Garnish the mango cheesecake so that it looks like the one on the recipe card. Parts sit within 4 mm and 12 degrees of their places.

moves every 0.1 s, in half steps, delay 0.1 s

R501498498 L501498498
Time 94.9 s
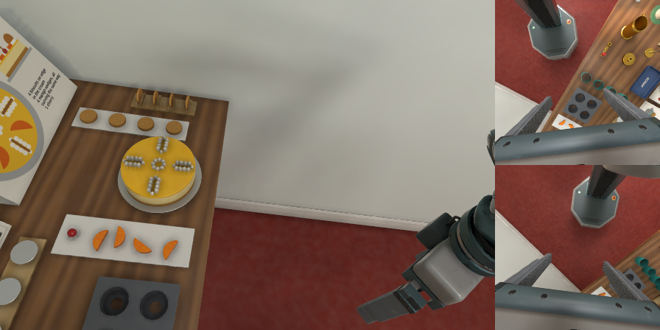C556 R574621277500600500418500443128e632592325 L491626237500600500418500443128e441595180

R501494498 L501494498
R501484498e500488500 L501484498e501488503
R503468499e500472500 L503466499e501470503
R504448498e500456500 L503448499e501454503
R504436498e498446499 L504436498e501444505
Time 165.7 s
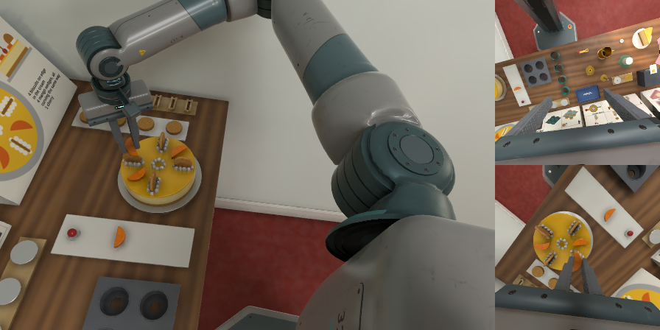C556 R453665367500600499414499450020e529578402 L436595205500600500482500402128e441565129

R521504551501468498500
R516508532501478498500
R508510514
R504508505502494501500
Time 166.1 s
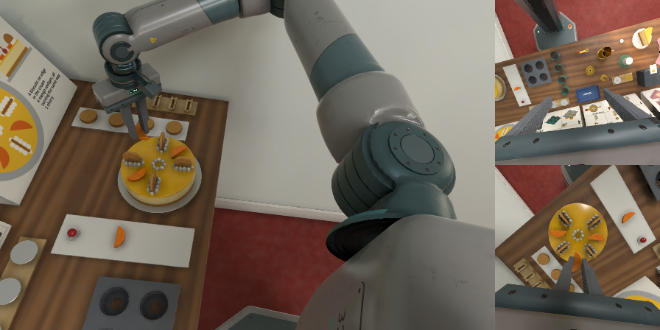C556 R456666377500600499425500434020e535578404 L436595205500600500482500402128e441565129

hold
hold
hold
hold
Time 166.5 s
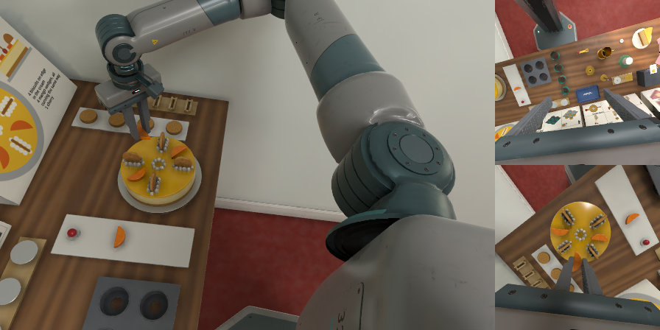C556 R457667377500600500427500432020e535578404 L436595205500600500482500402128e441565129

R503516495
R504532493
R504550493
R503558495
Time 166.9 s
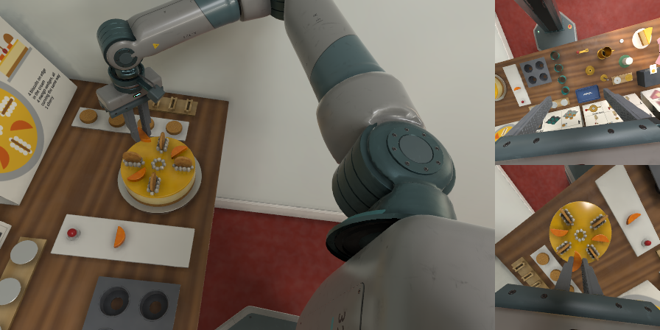C556 R457671377500600500426500432020e534579403 L436595205500600500482500402128e441565129

R505560496
R506556497
R505542499
R504526498
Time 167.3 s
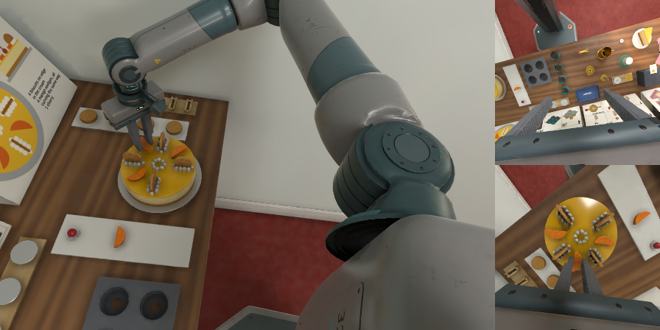C556 R457679377500600500427500432020e533582403 L436595205500600500482500402128e441565129

R504514498
R502506497500500500508
hold
hold
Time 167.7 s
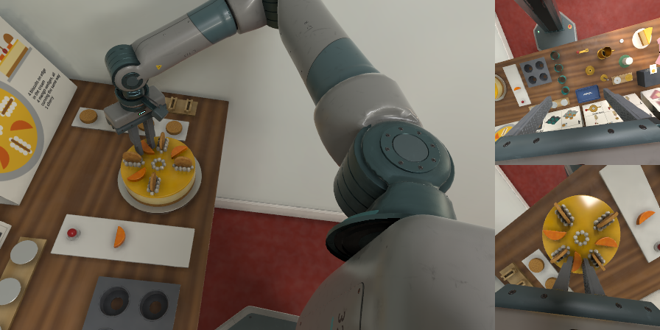C556 R458682377500600500427500432028e533583403 L436595205500600500482500402128e441565129

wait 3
R501490498
R501478498
R502454497
R503434495e510478503
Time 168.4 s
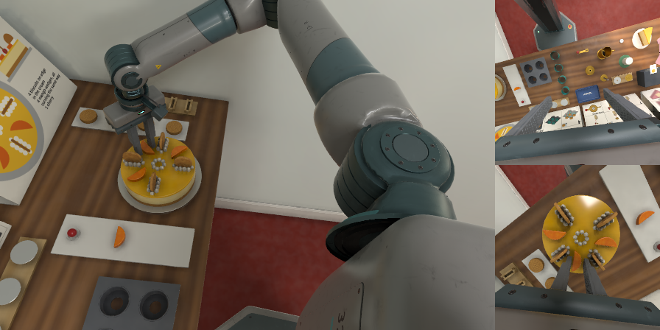C556 R457681377500600500427500432028e533582403 L436595205500600500482500402128e441565129

R502428492500504500500e510476503
R499436486500506500500e503478502
R497456468500514500500e489486498
R496476447500524500500e475494495
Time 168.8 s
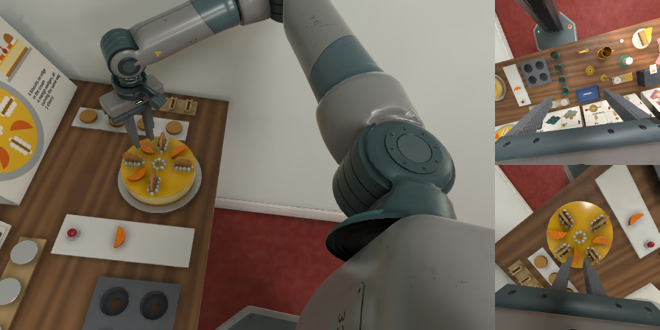C556 R458672376500600500426500433028e535580404 L436595205500600500482500402128e441565129

R491488416500534500500e455498490
R486496388500542500500e431498483
R487496367500546500500
R489496355500548500500
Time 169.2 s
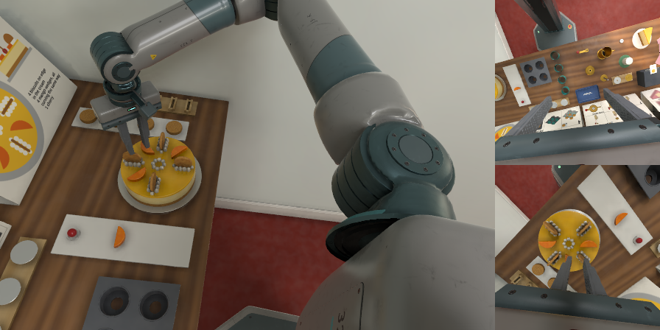C556 R456669363500600500415500448028e527579402 L436595205500600500482500402128e441565129

R488500350500548500500
R486508349500548500500
R483526354498548499500
R483546363498548499500e387532444
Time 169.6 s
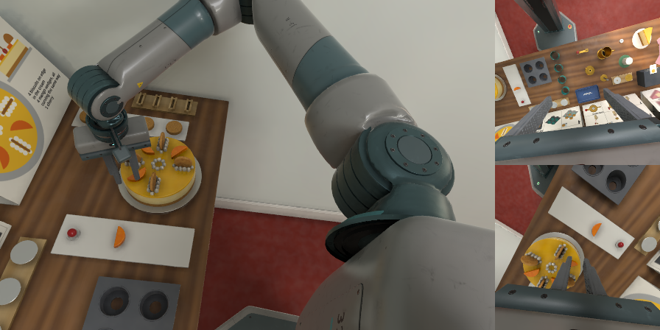C556 R453670341500600501404500471028e511581396 L436595205500600500482500402128e441565129

R486570385497544501500e400542442
R488584410499536502500
R495588441499526502500
R498580464499516502500
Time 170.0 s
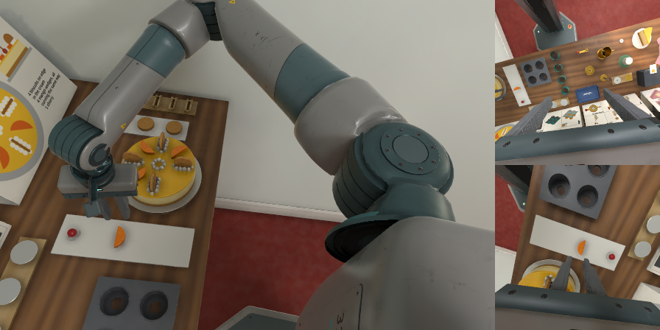C556 R451679325500600500400500492028e499585389 L435595205500600500482500402128e441565129

R501558482
R501536494
hold
hold
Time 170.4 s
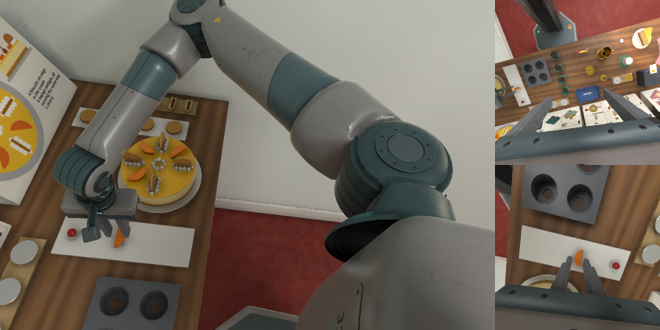C556 R451690320500600500400500499028e495592386 L436595205500600500482500402128e441565129

hold
hold
R501510498
R499522497500502500500
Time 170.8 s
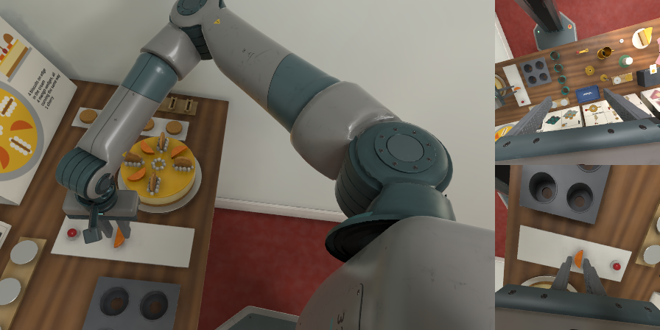C556 R451690320500600500400500499028e495592386 L436595205500600500482500402128e441565129

R499534497
R500536500
R502530501
R503520499
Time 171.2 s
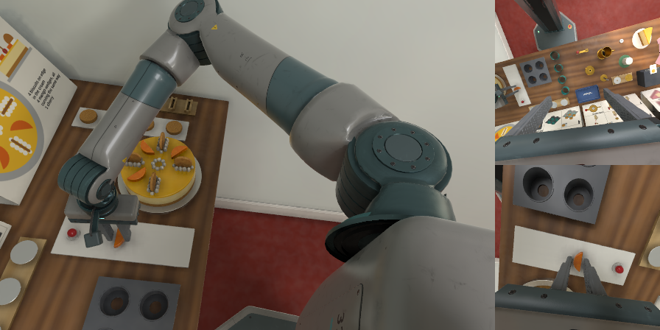C556 R450695320500600500400500499028e495595385 L435595205500600500482500402128e441565129

hold
R501504498
hold
hold
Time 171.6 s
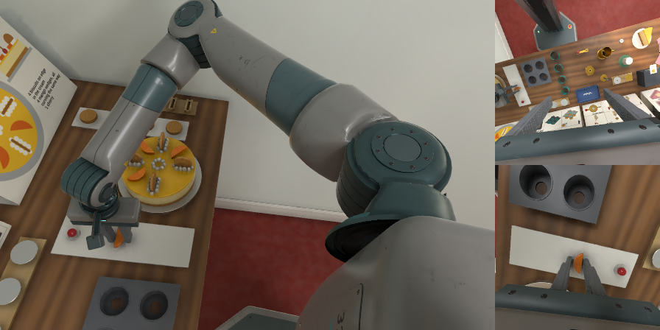C556 R450697320500600500400500499028e495596384 L436595205500600500482500402128e441565129

R503500499500500500490
hold
R503498499
hold
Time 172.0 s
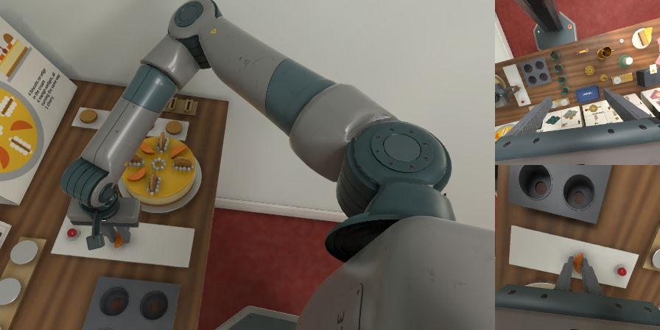C556 R450697320500600500400500499020e495597384 L436595205500600500482500402128e441565129

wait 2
R502488501
R502476501500498500500
R505448507500494500500
R511424513500490500500e517452522
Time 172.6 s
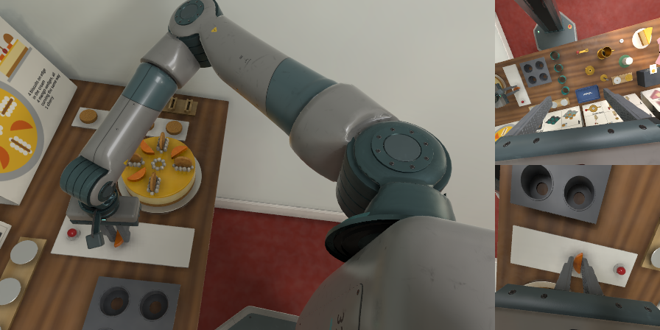C556 R450696320500600500400500499020e495596385 L435595205500600500482500402128e441565129

R523402527500480500500
R539394541500472500500
R553388556500464500500
R564390565500458500500
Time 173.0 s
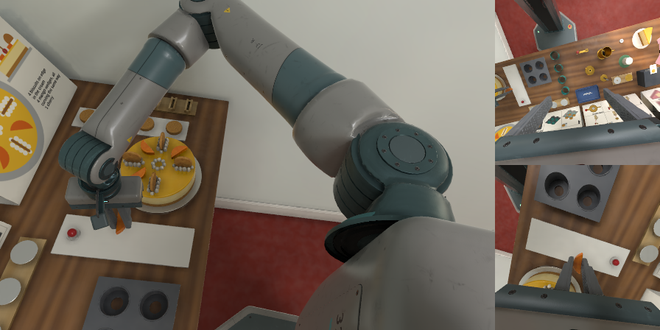C556 R455679326499600500401499486020e503586391 L435595205500600500482500402128e441565129

R568404574501456498500
R568426579501456498500
R567454583501456498500e609474543
R567476583501456498500e610484538
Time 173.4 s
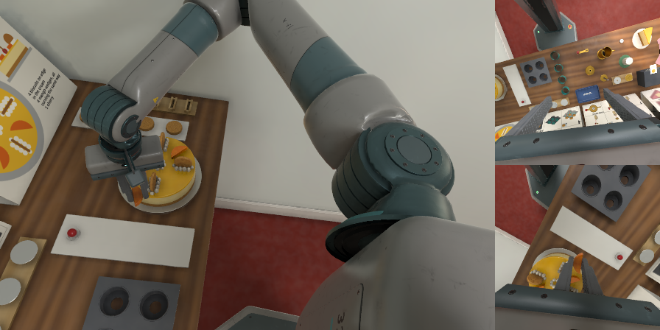C556 R465667338499600500407499463020e520579399 L436595205500600500482500402128e441565129

R567490580501454498500
R565496575501456498500
R557498565501458498500
R545500554500462500500
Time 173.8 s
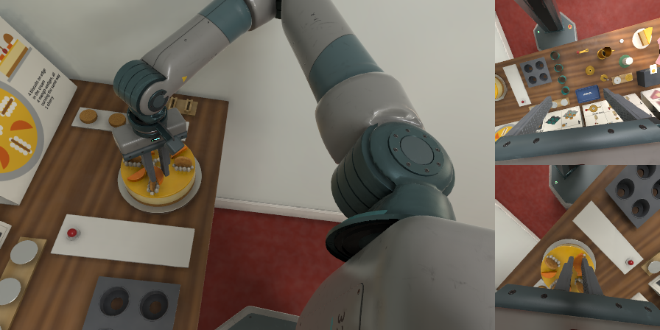C556 R473666348500600500417500445020e533578403 L436595205500600500482500402128e441565129

R532504537500472500500
R520508521500480500500
R513510510
hold
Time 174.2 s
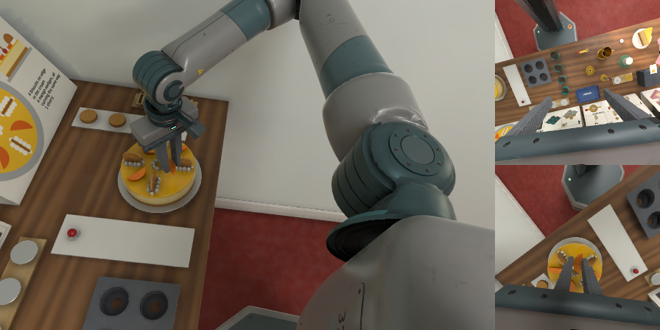C556 R478667355500600499427499432020e544579405 L436595205500600500482500402128e441565129

R503504499
hold
hold
hold
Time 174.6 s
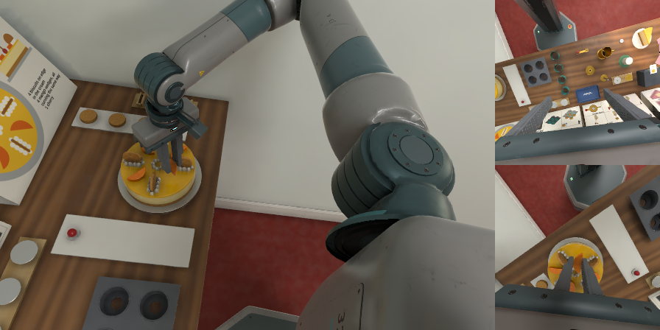C556 R479668355500600499427500432020e544579405 L436595205500600500482500402128e441565129

R502516497500502500500
R500534496500504500500
R500552496
R500560496
R502562497
